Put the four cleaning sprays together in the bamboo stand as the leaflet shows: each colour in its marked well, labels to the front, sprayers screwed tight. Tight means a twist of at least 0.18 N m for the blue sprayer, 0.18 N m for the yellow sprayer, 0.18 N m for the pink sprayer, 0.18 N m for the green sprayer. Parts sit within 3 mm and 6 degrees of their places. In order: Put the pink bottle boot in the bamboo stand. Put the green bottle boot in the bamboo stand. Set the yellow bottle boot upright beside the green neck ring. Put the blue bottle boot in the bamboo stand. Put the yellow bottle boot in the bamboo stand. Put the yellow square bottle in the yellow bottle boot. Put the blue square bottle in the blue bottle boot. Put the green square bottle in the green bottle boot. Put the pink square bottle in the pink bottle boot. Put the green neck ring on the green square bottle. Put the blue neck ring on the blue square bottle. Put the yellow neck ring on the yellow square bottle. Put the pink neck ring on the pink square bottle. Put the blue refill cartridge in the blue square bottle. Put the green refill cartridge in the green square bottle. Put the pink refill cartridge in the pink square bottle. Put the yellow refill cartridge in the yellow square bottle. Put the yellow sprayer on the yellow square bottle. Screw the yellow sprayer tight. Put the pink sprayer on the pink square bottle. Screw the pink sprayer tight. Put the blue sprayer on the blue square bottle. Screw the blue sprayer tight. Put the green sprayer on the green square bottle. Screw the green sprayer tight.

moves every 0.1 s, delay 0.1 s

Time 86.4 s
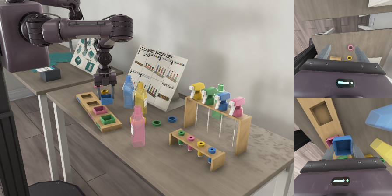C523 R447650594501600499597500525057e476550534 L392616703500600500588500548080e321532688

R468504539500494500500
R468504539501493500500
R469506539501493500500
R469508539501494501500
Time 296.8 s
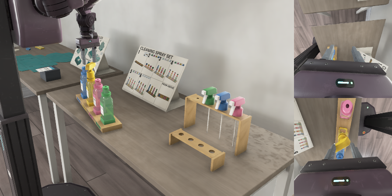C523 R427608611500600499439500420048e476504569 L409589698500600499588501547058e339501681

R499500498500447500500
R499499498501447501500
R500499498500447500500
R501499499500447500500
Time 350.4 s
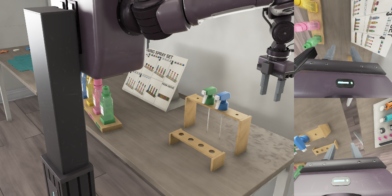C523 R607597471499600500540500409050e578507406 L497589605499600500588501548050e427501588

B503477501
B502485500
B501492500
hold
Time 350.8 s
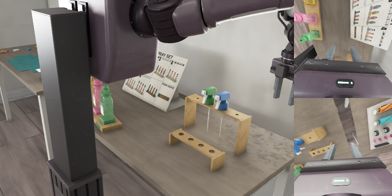C523 R613597466499600500541500409050e584507401 L503589599499600500588501548050e432501582

hold
hold
L500499498
hold
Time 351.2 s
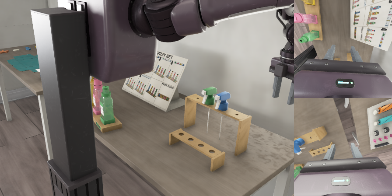C523 R612597466499600500541500409050e584507401 L502589600500600499588501548050e433501583

hold
hold
hold
L500500498500501500500
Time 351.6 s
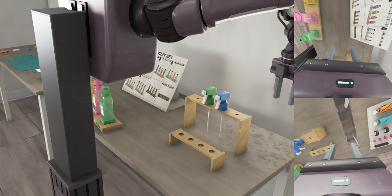C523 R612597466499600500541500409050e584507401 L503589600500600499588501548050e433501583

L508502490500505500500
L518504481500510500500
L526507473500514500500
L532508468500516500500
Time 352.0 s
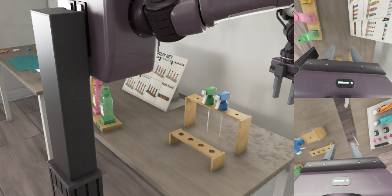C523 R612597466499600500541500409050e584507401 L510591592499600499594501535050e440500583

L533508466500517500500e538494497
L533508466500517499500e539495495
L532508467500517499500e539498494
L532508467500517499500e540500492
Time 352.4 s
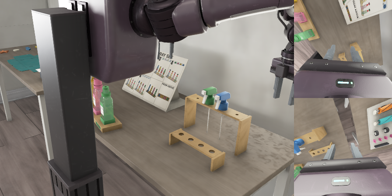C523 R613597466499600500541500409050e584507401 L524595579499600500599501513050e452498582

L532508467500517499500e541501489
L532509467500517500500
L533509468500517500500
L533508467500518499500
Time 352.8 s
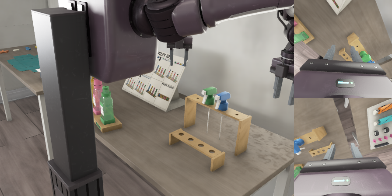C523 R612597466499600500541500409050e584507401 L539599565499600500599501486050e469498577

L532508467500517499500
L532508468500517499500
L532508468500517499500e537505473
L531508468500517499500e536505470
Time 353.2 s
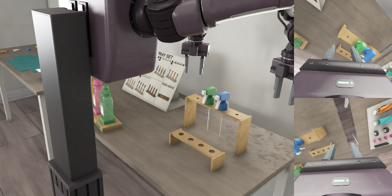C523 R613597466499600500541500409050e584507401 L554603550500600500592501460050e486501569

L531508468500517500500
L532509468499517500500
L533509468499517499500
L531508469500517499500
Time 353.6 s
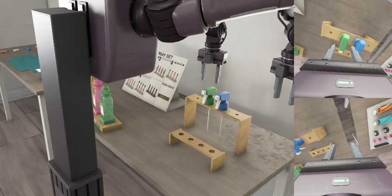C523 R613597466499600500541500409050e584507401 L570607536499600500578500437050e502504555

L525506474501514499500
L518504480500510499500e516516474
L510502489500506499500e509515486
L503501495500503499500e505510492
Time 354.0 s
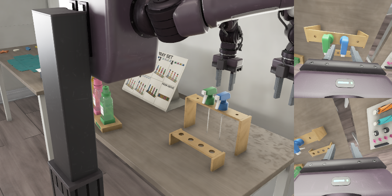C523 R613597466499600500541500409050e584507401 L581610525500600500564500423050e512511540

Le503506495
L498499500
hold
hold
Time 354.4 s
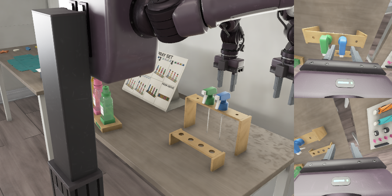C523 R612597466499600500541500409050e584507401 L582610525500600500563500422050e512512540

hold
hold
L497500501
L496500502
hold
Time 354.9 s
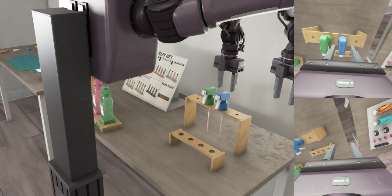C523 R613597466499600500541500409050e584507401 L582610525500600500563500422050e512512540

hold
hold
L497505500500501500500
L496513501
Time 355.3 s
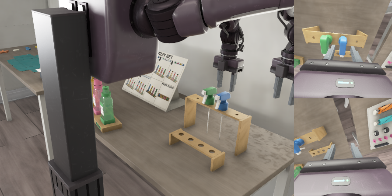C523 R613597466499600500541500409050e584507401 L581610525500600500563500422050e512512540

L496520501e504521497
L497522501e504523497
L497516501
L498507500
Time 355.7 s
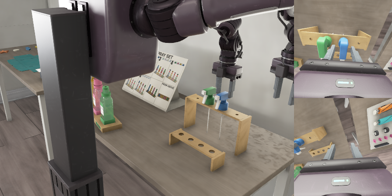C523 R613597466499600500541500409050e584507401 L581619525500600500562500422050e513519541

hold
hold
hold
hold
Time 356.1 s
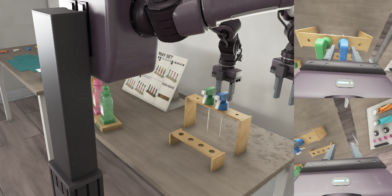C523 R612597466499600500541500409050e584507401 L581620525500600500562500422050e513519540

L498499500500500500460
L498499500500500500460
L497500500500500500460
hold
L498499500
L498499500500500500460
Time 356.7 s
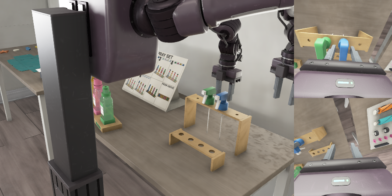C523 R613597466499600500541500409050e584507401 L581620525500600500562500422040e513519540

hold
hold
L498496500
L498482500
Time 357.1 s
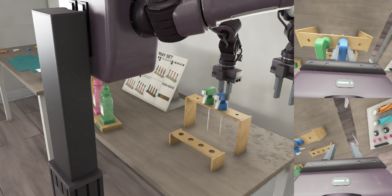C523 R613597466499600500541500409050e584507401 L581620525500600500562500422023e513519540

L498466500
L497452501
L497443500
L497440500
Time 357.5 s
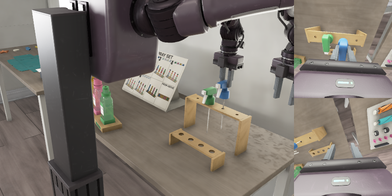C523 R613597466499600500541500409050e584507401 L581604525500600500562500422024e511511542

L498442501
L500451506500496500500e495473487
L502462513500489500500e498480485
L507476526501479500500e502494487
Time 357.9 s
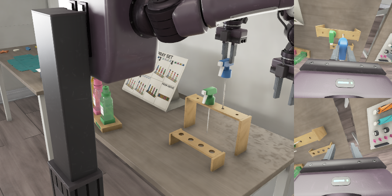C523 R612597466499600500541500409050e584507401 L581578528499600499568500427023e507495539

L510489537501471499500e507505490
L510497542500468499500e510513490
L507500544500466500500e509514490
L497501542500466500500e504511501
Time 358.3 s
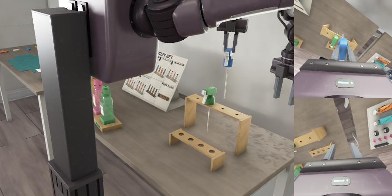C523 R613597466499600500541500409050e584507401 L587576546499600499595500468023e510498536

L486501538501467500500e496506515
L470503528501467500500e483495533
L458503514500467500500e471489545
L453501503500466500500e465487542
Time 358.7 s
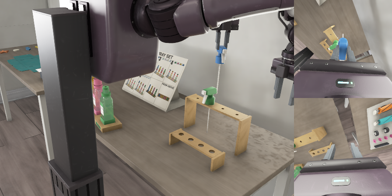C523 R613597466499600500541500409050e584507401 L576577558500600500598500519023e500495551

L454500494500467500500e467488532
L462500490500472500500e474491521
L472501490499478501500e483496513
L485501494499488501500
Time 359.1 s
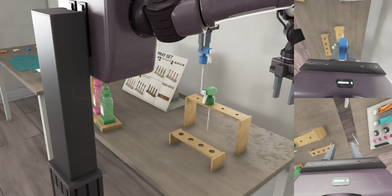C523 R612597466499600500541500409050e584507401 L560577555501600500581499558023e486490563

L494501499
hold
L498500501500500500500
L497498500500499500500
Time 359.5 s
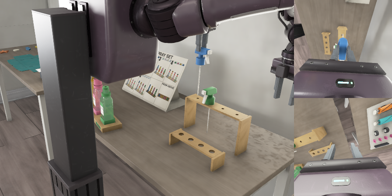C523 R613597466499600500541500409050e584507401 L559578555500600500579500561023e486490564

L494492500500493500500e499495498
L492487501500486500500e495491498
L488490504500478499500e492494502
L485496505499471499500e489495505
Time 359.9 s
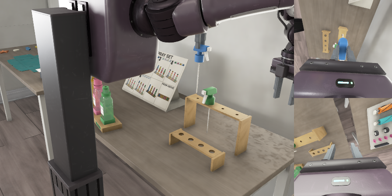C523 R612597466499600500541500409050e584507401 L557574555500600500569500573023e484488564

L484498506499469500500e489499507
L484500505499469500500e491504509
L487501504500473500500e492503507
L490500503500479500500e494497502
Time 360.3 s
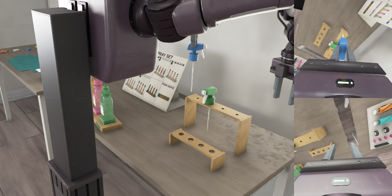C523 R612597466499600500541500409050e584507401 L551574558501600499528500596023e478487567

L493500501500489500500e497496499
hold
L498499500
hold
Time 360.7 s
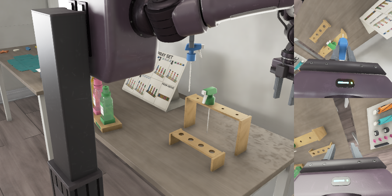C523 R613597466499600500541500409050e584507401 L549574558501600500515500599023e475486568

L498499501
R498494500e501495504 L498494500e502496499
R498485500e501487504 L498486500500499499500e502488499
R498478500e501481504 L498479500e502482499
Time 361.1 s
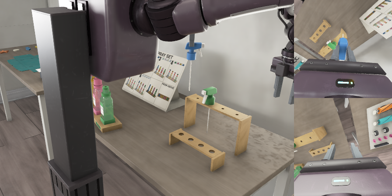C523 R613594466499600500541500409050e584504401 L549571558501600500514500599023e475483568

R498476499e501479504 L497476500500500500500e503480499
R498477499e501479504 L498477500e504480499
R498482500e502480505 L499482500e504482499
R499490500e502487505 L499491500e504489500
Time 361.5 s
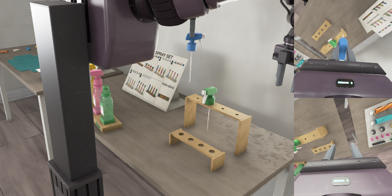C523 R612585466499600500541500409050e584497401 L549562558501600500514500599023e475476568

hold
hold
hold
hold
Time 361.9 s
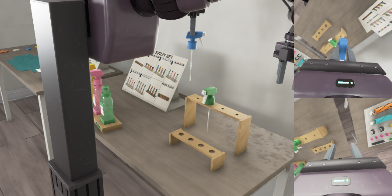C523 R613584466499600500541500409050e584494401 L549561558501600500514500599023e475473568

R497498500
B499502500
L498499500 B497508500
B495516500
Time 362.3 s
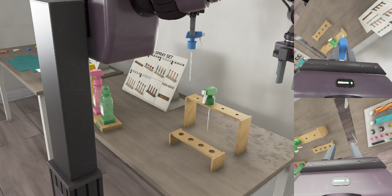C523 R612584466499600500541500409050e584494401 L549561558501600500514500599023e475473568

B493524500
B490531500
B488538500
B486544500
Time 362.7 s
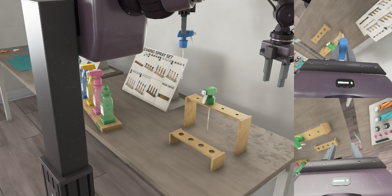C523 R599584474499600500541500409050e571494409 L536561567501600500514500599023e461473577

B484550500
B482554500
B481558500
B480561500
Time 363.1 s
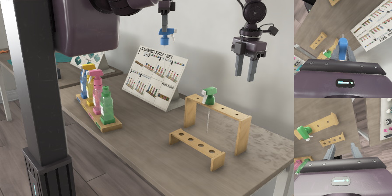C523 R581584486499600500541500409050e555494419 L518561578501600500514500599023e447473586

B480563500
B479565501
B479566501
B479564500
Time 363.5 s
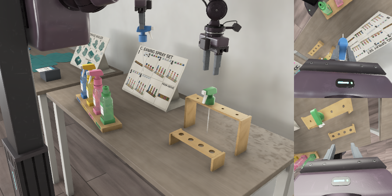C523 R556584502499600500541500409050e531494435 L492561595501600500514500599023e422473602

B480562500
B480560500
B482557500
B483552500
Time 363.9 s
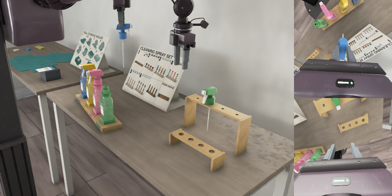C523 R528584520499600500541500409050e500494455 L465561612501600500514500599023e391473622

B485547500
B487542500
L500499498 B489536500
B491528500
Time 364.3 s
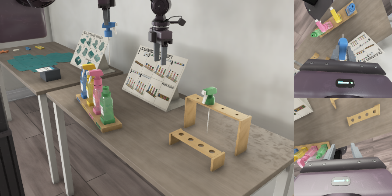C523 R511584531499600499541500409050e483494466 L448561623501600499514500599023e374473633

B493521500
B495513500
hold
hold
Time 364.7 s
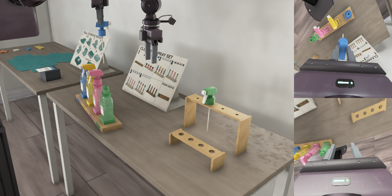C523 R505584535499600499541500409050e478494469 L442561627501600499514500599023e369473636

hold
hold
hold
hold
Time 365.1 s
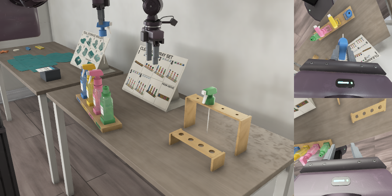C523 R507584534499600500541500409050e478494469 L443561626501600500514500599023e369473636

L485501505500492500500
L474504509500483500500
L466506512500477500500
L460506514500473500500
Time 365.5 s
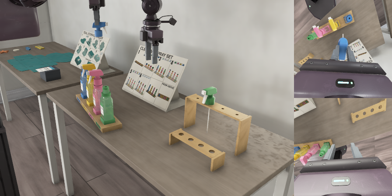C523 R506584534499600500541500409050e478494469 L436562629501600500496500600023e364474639

L458507515500471500500e465509516
L459507514500472500500e465509513
L465505511500477500500e471508509
L474503509500483500500
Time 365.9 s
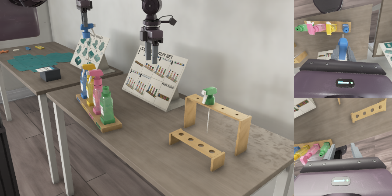C523 R506584534499600500541500409050e478494469 L418566635501600501455500589023e348478646

L485502505500489500500
L492501502500495500500
L497500501500498501500
L498500500
